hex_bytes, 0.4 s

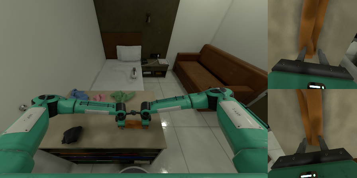R 79 691 337, 0 100 -2, 0 2 100, 42. L -87 691 331, 0 100 -2, 0 -2 -100, 42. Base. Head 0 42. Camera 1520, 0 67 74, 100 0 0

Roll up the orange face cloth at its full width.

8077EF7538168048017408038157437E68027FD759800800800800800
